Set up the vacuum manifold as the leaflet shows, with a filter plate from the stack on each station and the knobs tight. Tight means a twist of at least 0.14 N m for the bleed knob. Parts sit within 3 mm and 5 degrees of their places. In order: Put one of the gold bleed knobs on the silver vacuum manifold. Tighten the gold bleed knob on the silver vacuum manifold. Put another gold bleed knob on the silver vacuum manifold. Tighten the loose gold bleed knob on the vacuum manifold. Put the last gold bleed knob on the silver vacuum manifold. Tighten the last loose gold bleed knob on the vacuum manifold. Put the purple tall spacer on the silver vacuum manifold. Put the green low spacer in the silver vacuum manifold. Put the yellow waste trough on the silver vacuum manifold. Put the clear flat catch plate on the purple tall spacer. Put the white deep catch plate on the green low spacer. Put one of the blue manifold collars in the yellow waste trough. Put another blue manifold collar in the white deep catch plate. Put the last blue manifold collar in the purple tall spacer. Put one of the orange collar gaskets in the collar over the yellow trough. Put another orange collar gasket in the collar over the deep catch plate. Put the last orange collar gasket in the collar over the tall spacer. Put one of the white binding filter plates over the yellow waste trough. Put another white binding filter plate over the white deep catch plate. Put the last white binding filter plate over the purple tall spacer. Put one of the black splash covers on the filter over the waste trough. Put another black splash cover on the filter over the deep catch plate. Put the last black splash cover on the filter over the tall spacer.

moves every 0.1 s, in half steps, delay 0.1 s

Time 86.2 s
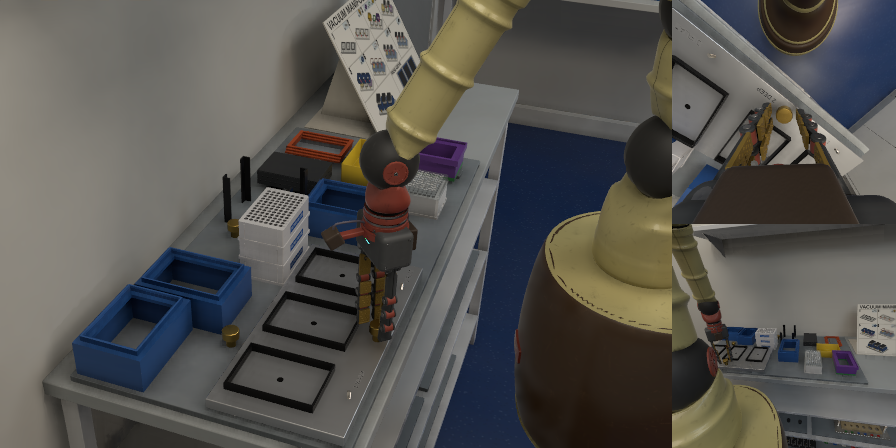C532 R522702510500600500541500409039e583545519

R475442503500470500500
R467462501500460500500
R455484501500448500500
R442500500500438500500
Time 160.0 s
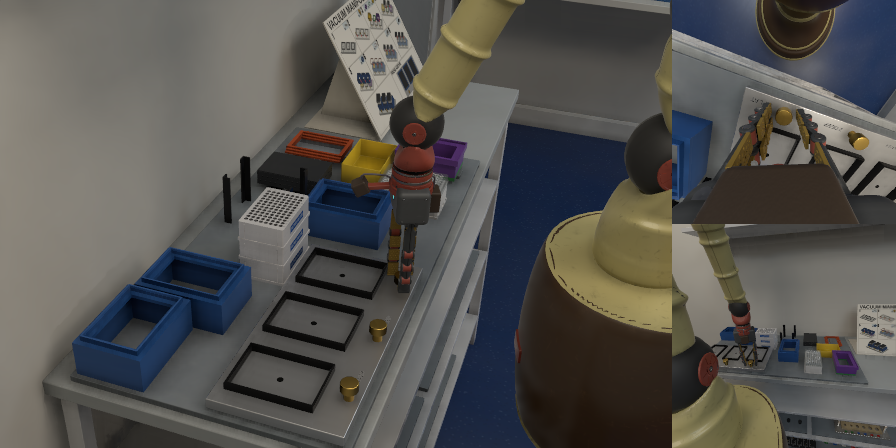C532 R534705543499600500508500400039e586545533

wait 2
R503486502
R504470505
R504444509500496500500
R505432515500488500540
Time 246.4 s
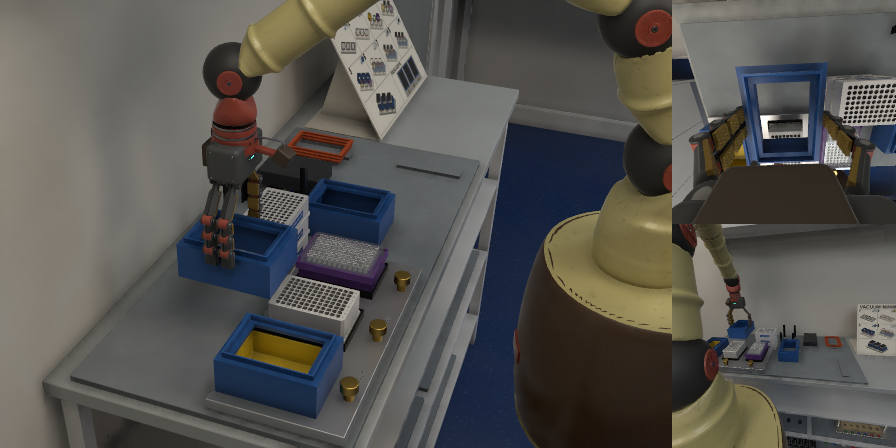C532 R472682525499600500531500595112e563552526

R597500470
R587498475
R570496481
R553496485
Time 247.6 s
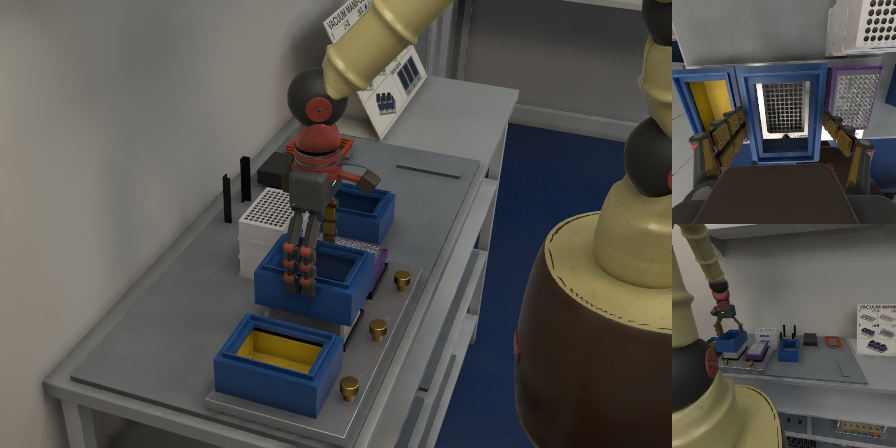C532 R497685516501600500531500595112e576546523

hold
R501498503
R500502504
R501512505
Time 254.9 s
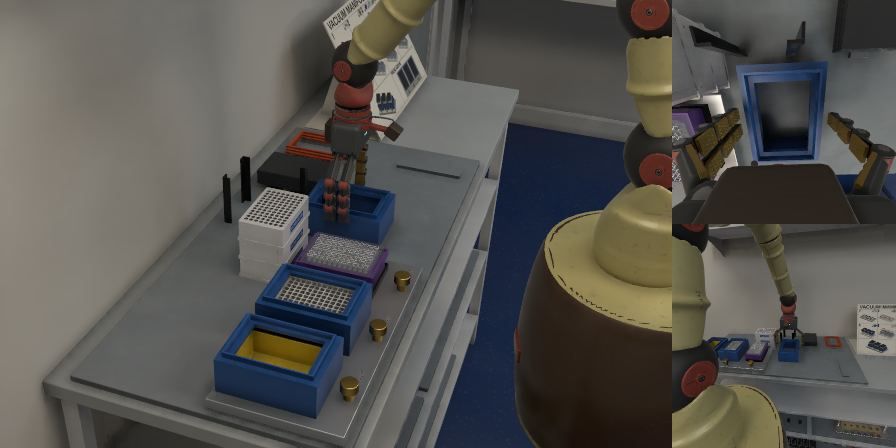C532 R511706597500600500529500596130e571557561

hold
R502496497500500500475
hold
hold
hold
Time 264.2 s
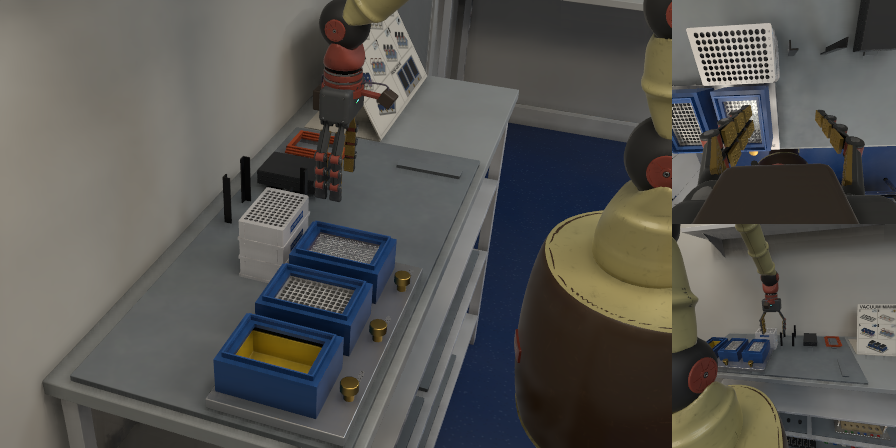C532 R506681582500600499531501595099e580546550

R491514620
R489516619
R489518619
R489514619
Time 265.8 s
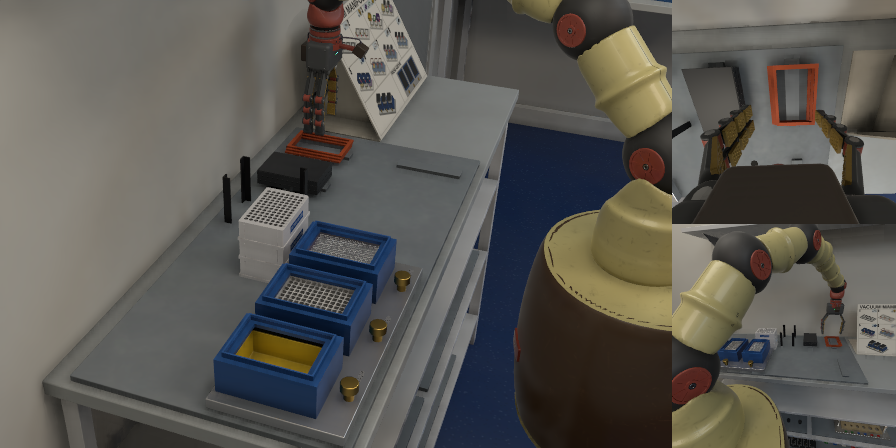C532 R498699672500600498531501595099e562591601

R499548521
R499528506
R498510499
hold
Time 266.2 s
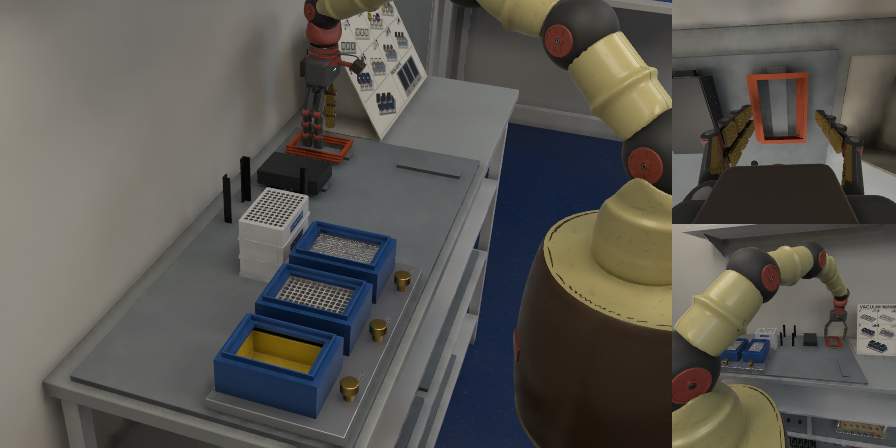C532 R497708676500600499531501595099e561597604

hold
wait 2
R502496497
hold
R502494492
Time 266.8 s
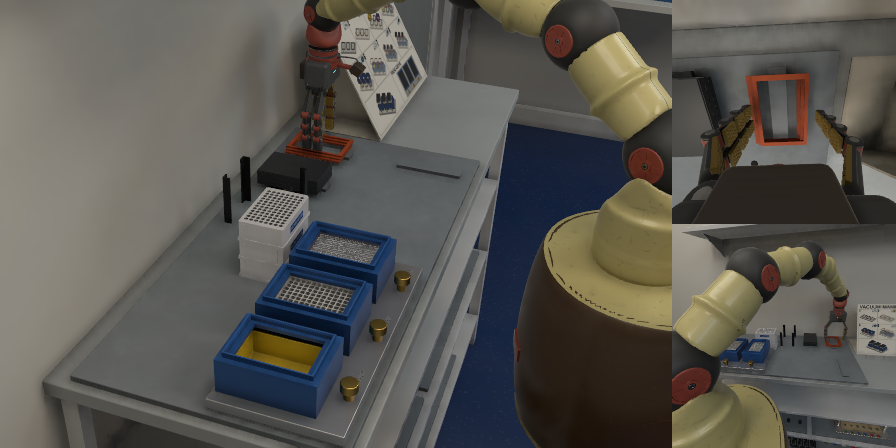C532 R497708676500600500531500595099e561597603

hold
hold
hold
R502500497
R502504497
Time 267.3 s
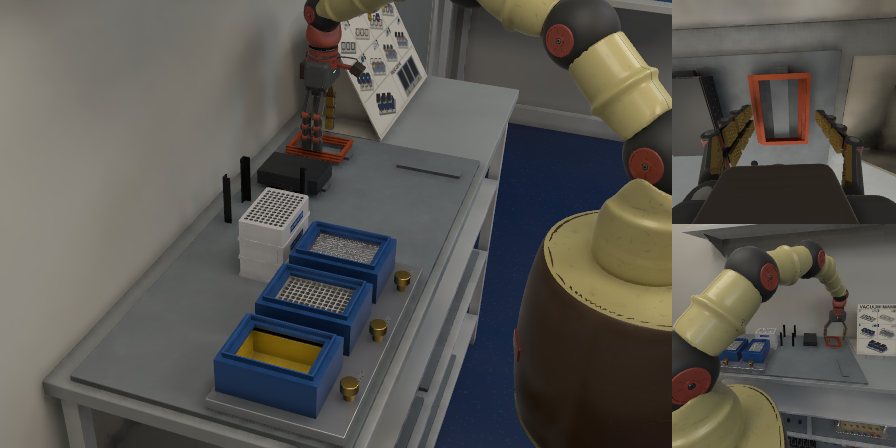C532 R497708676500600500531500595099e561596603

R503506495
R502506497
hold
R501500498
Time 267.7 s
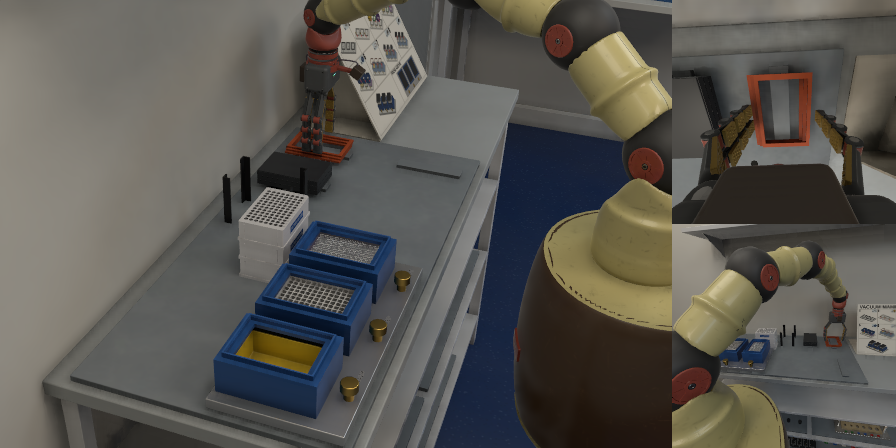C532 R497710675500600500531500595099e561597603

hold
R502498497502500501479
R502496497
hold
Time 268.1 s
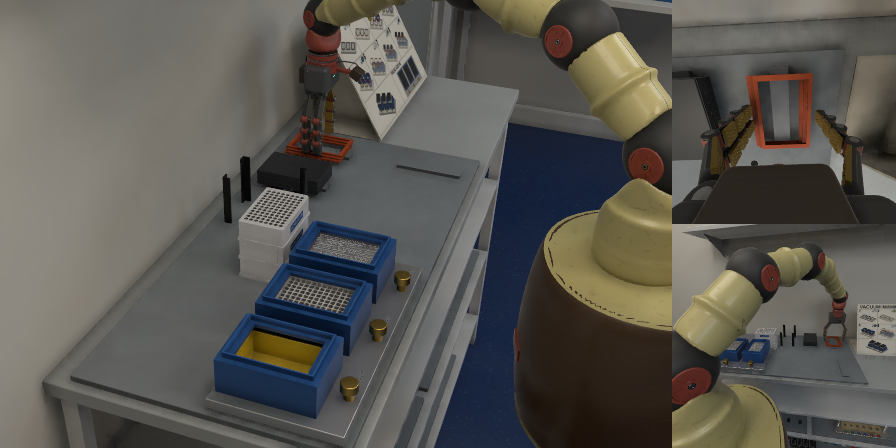C532 R497711675500600500531500595099e561597603

hold
hold
hold
hold
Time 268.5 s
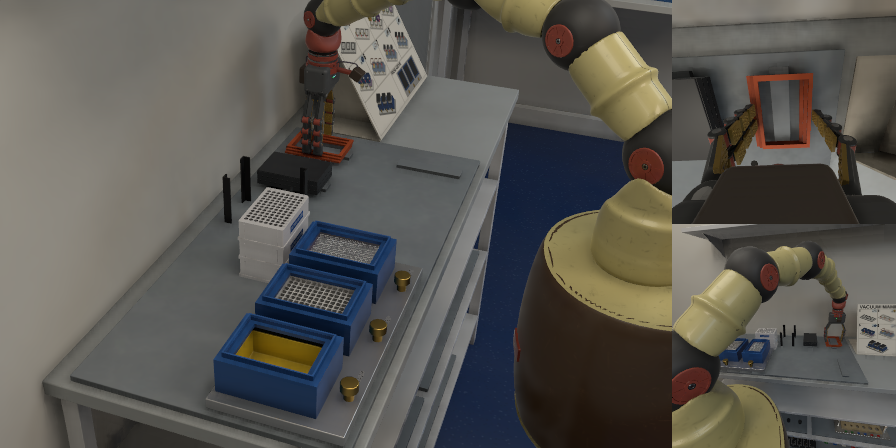C532 R497710675500600500531500595085e561597603

hold
hold
hold
R504492498
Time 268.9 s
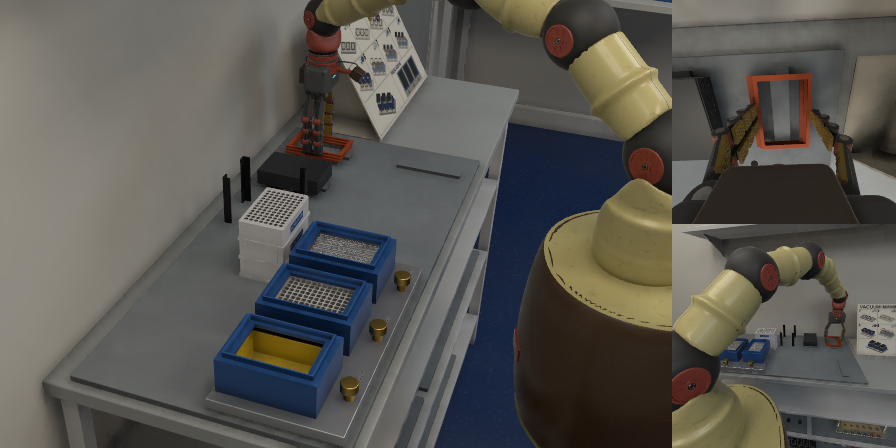C532 R497710675500600500531500595084e561597603

R504484498
R502474497
R499468497
R499468497
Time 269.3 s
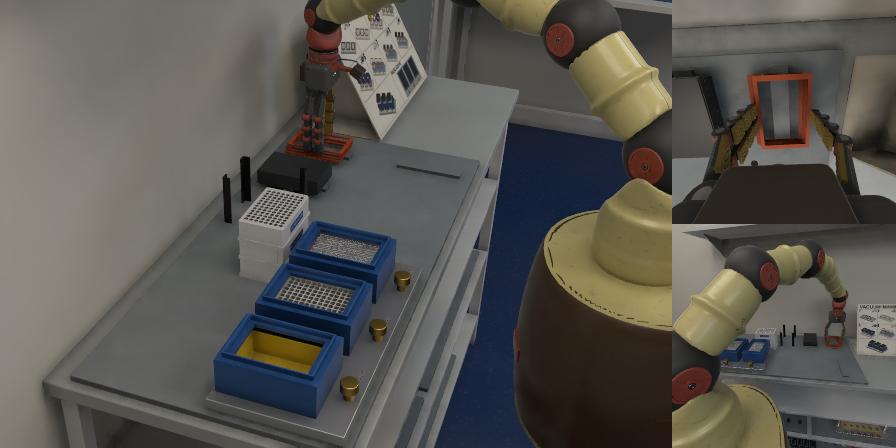C532 R497708675500600500531500595084e561595602

R501476498
R504484498
hold
hold
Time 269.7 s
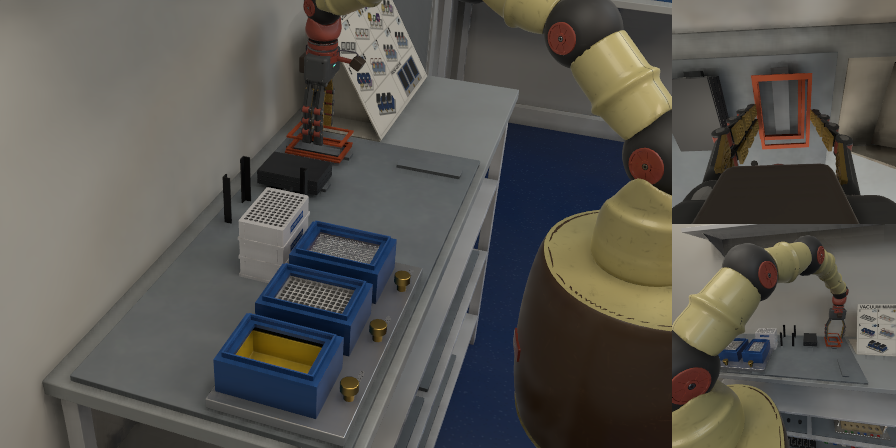C532 R497704675500600500531500595084e562593602

hold
R501482491
R500464484
R501434468
R504416451
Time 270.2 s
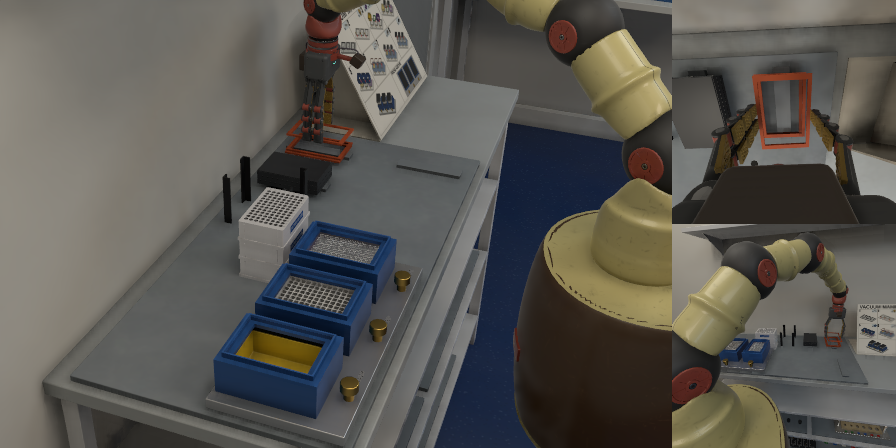C532 R496700674499600501531500595084e563588599

R502412434
R500424418
R497450403
R496472393
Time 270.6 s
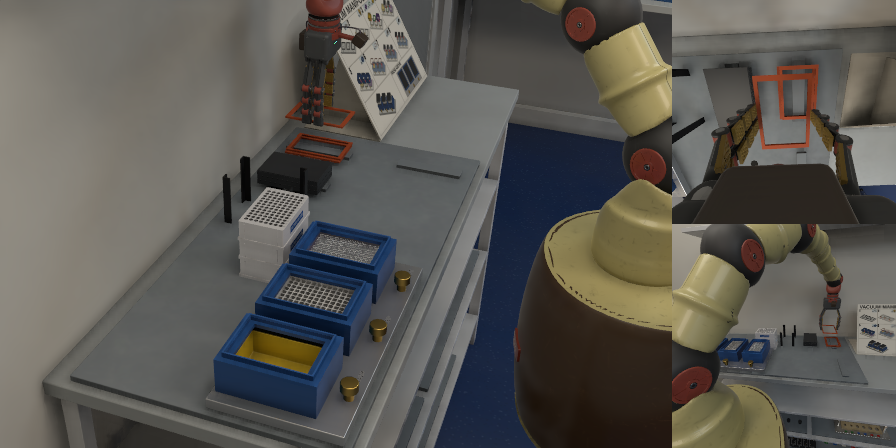C532 R496684660499600501531499595084e566572588

R496488386
R494488385
R495492383498500499500
R496494381
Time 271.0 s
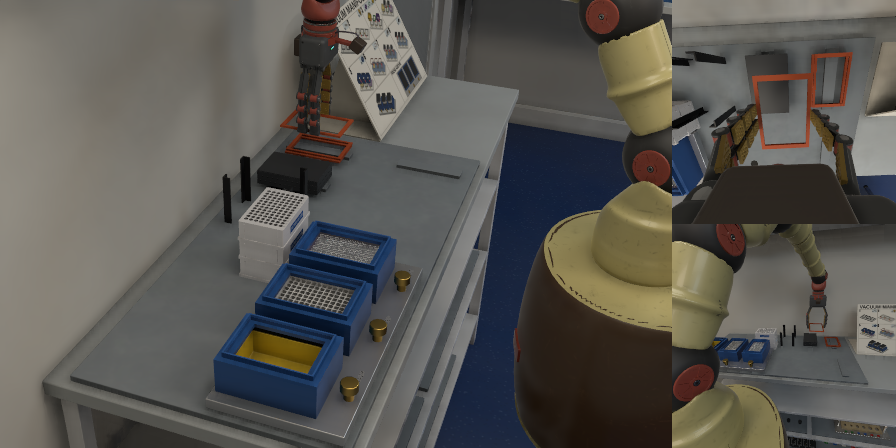C532 R495682637500600501531499595084e568563575

R495494383
R494494385
R494494385
R495496383
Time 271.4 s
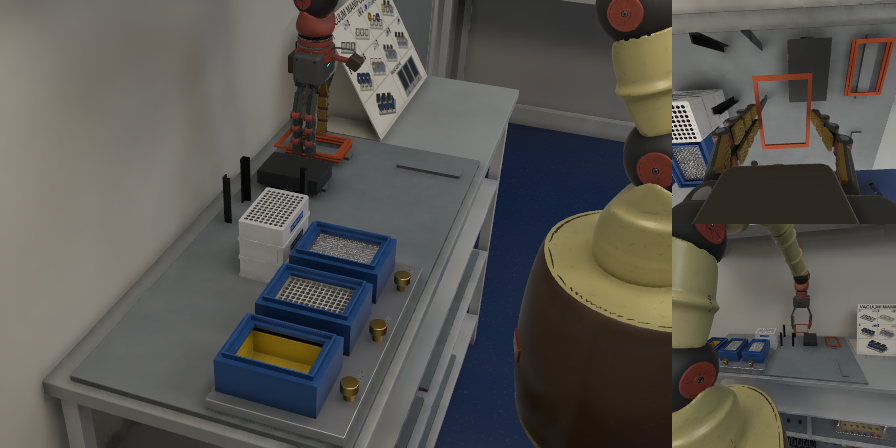C532 R493682614500600501531499595084e569556563

R496494381
R496492381
R496492381
R495494380
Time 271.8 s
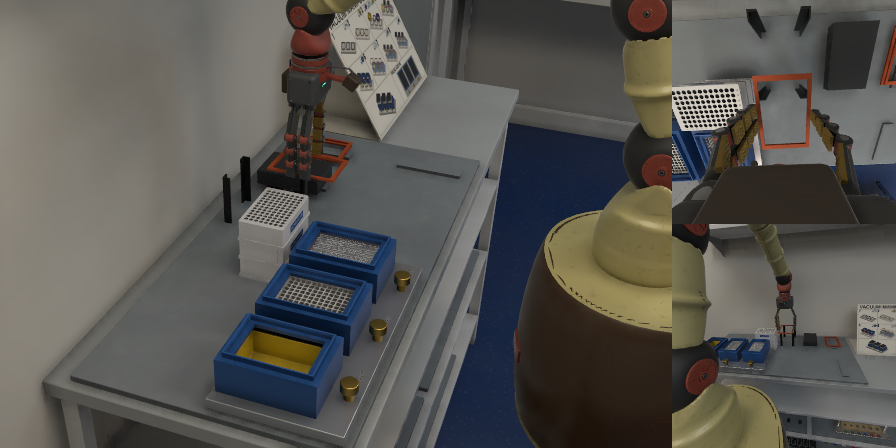C532 R492681590500600501531499595084e571551552

R494496382
R495498383
R497498384
R499498385
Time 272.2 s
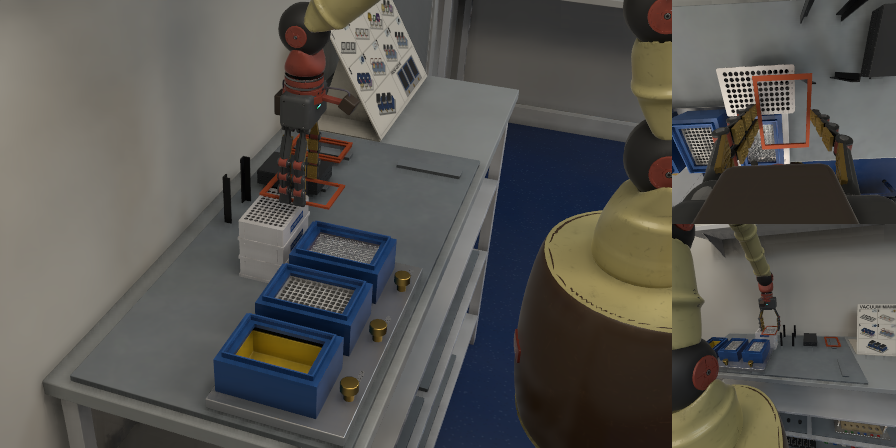C532 R490681567500600501531499595084e572549541

R496494386
R493492386
R493492386
R496494386
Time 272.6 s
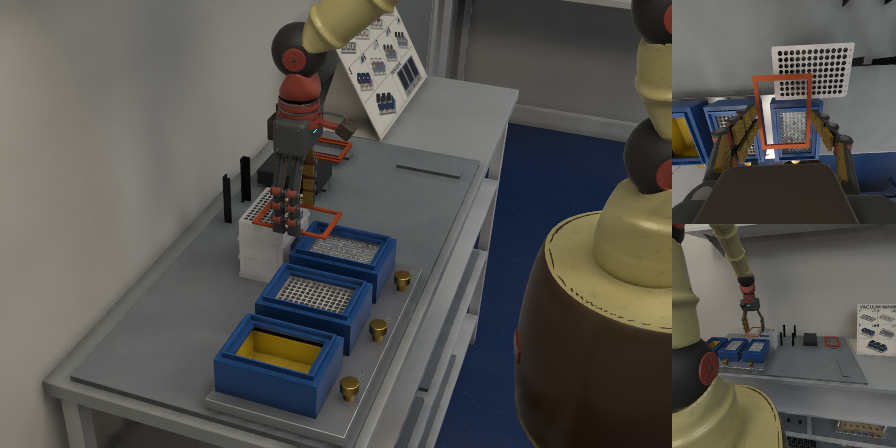C532 R489681543500600501531499595084e573547532

R497494384
R496494386
R497494389
R498494390
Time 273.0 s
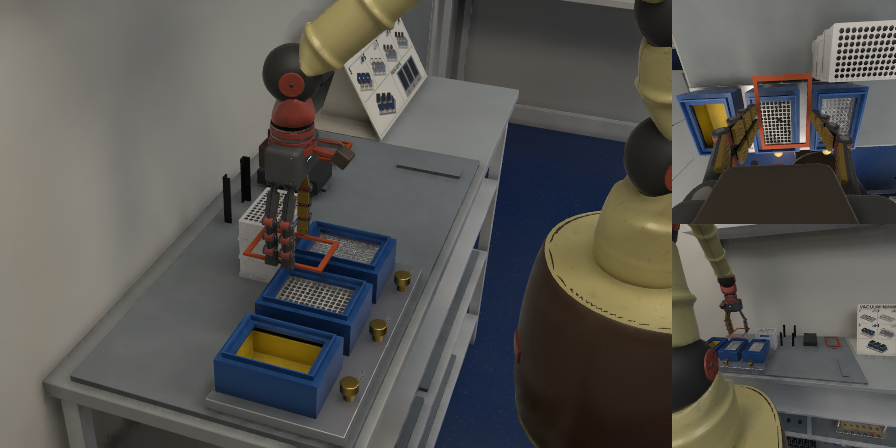C532 R488680520500600501531499595084e572547522

R498494390
R496494393
R496496405
R498502417
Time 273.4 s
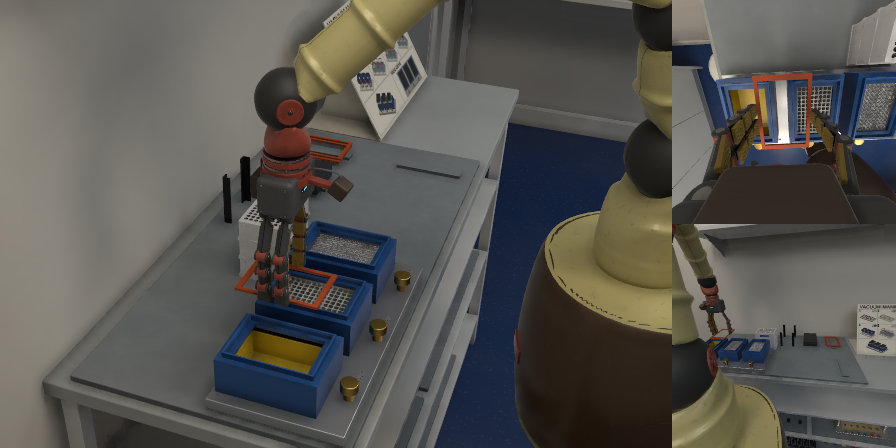C532 R487680497500600501531499595084e571549514

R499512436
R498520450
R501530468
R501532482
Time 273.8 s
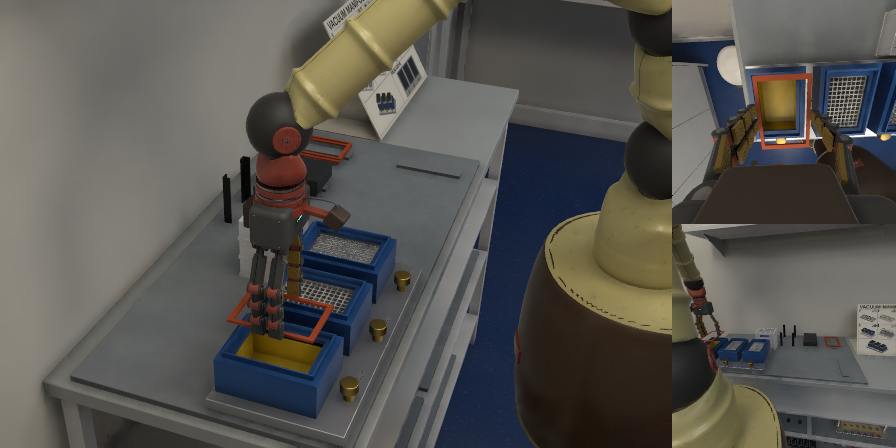C532 R486683484500600501531499595084e568552508

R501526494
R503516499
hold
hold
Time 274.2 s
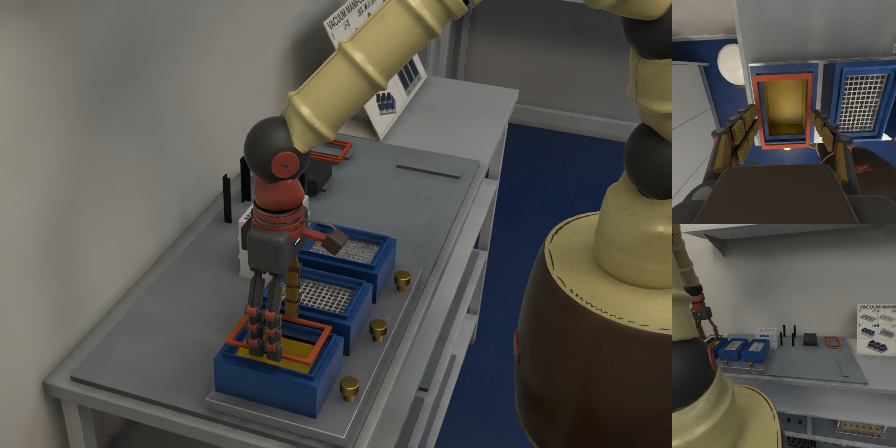C532 R486689483500600500531499595081e566554508

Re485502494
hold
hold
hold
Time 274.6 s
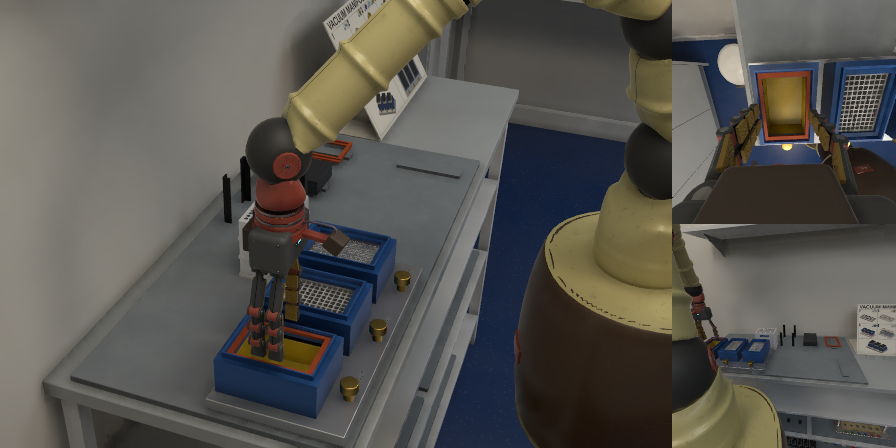C532 R486689483500600500531500595078e566553507

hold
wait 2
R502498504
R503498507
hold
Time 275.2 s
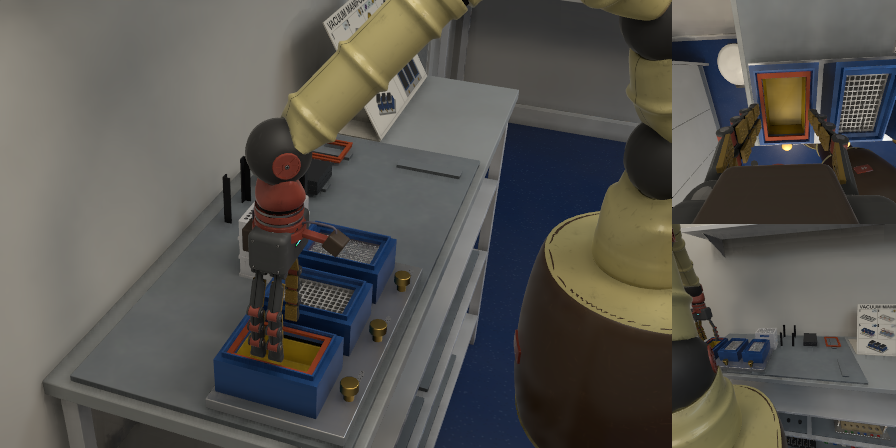C532 R486689483500600500531500595078e566553508

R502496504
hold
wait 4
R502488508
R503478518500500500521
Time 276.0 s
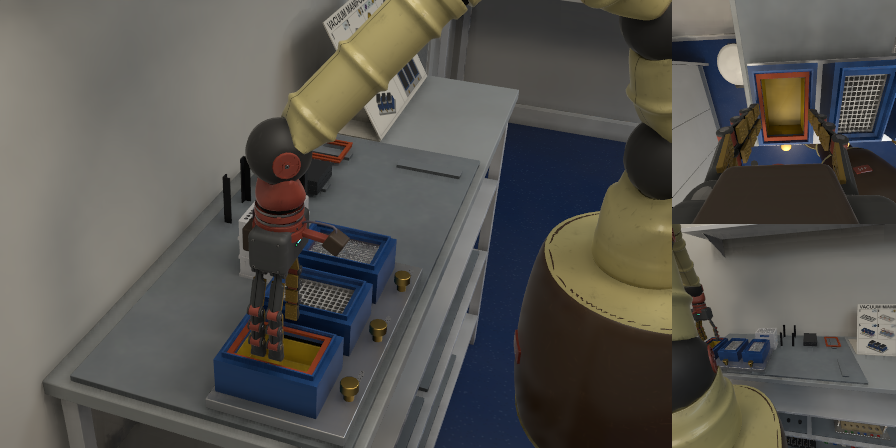C532 R486689483500600500531500595078e566553508

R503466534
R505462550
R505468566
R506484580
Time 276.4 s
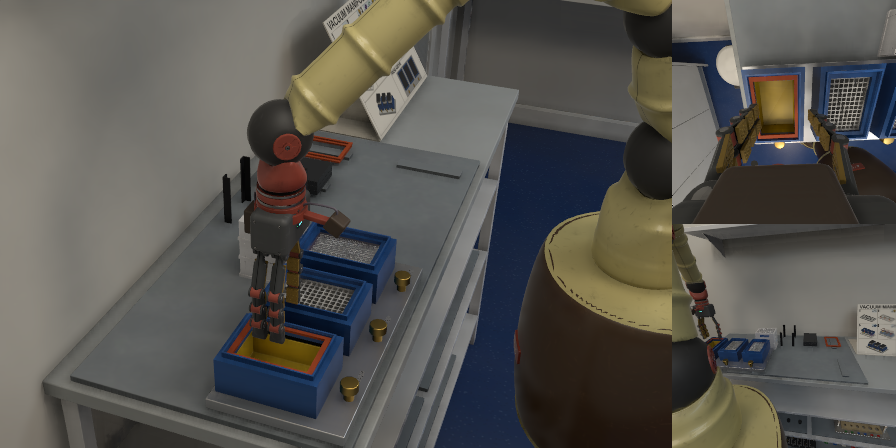C532 R486683491500600500531500595083e570549513

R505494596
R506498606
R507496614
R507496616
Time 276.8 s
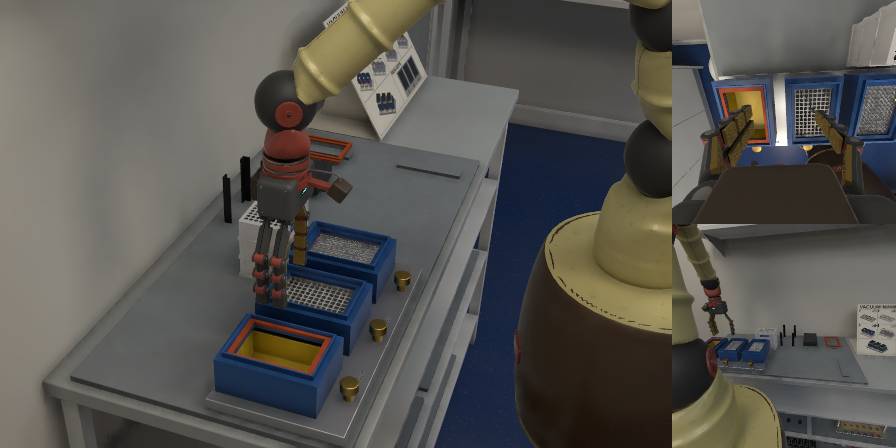C532 R487682510500600500531500595099e571548521

R508496619
R510496620
R510494620
R507494621
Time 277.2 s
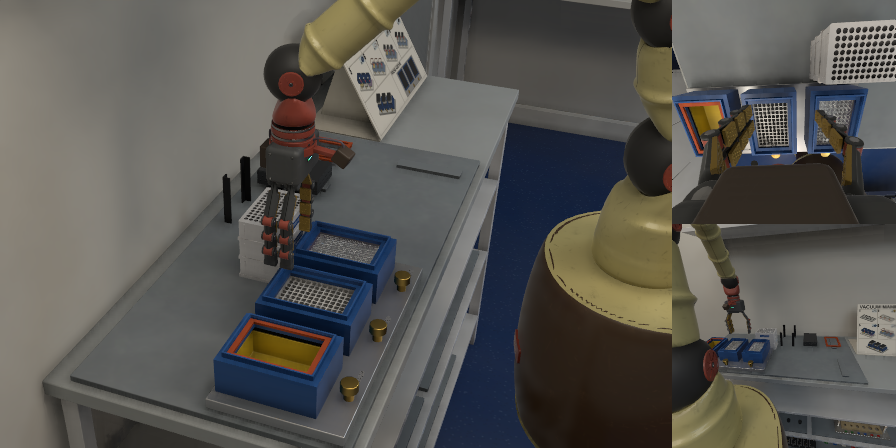C532 R489682534500600499531500595099e572547531

R504494621
R506498622
R509500622
R510504620
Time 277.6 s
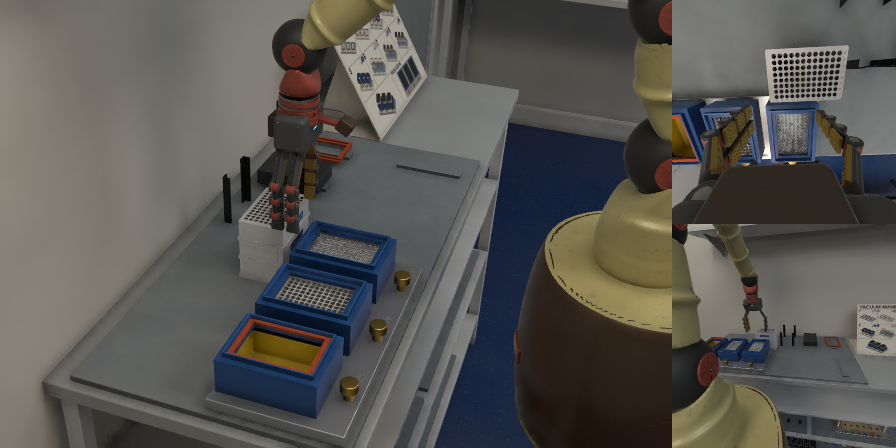C532 R490682558500600499531501595099e572548541

R508500619
R506498618
R507494616
R508494615
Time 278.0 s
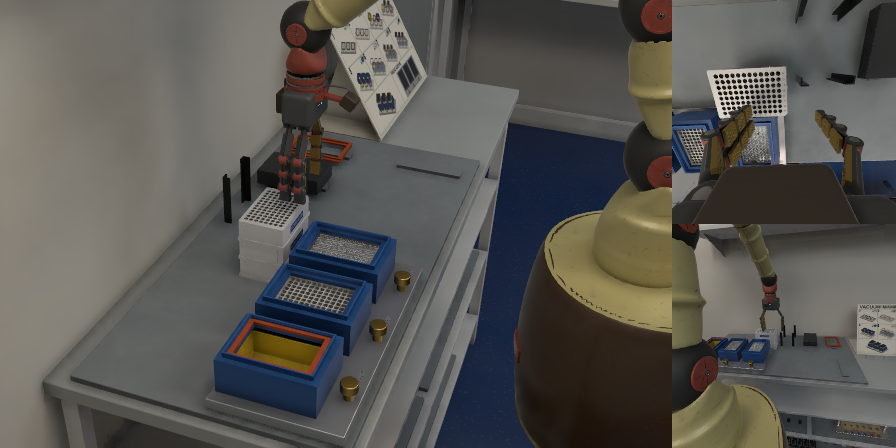C532 R491682582500600499531501595099e571551551

R507496616
R507498616
R506496615
R506496615
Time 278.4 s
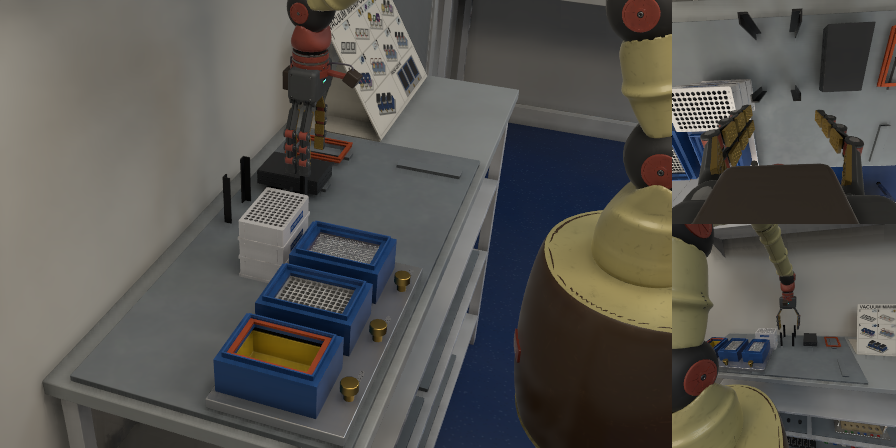C532 R493682606500600499531501595099e569556563

R506496615
R506496618
R507498616
R508502615
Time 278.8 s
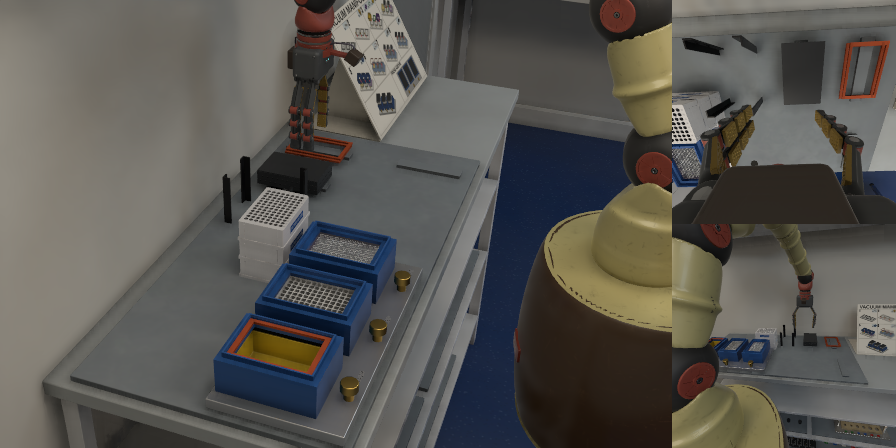C532 R494682630500600499531501595099e567563576

R509508613
R509518613
R509538606
R507556597
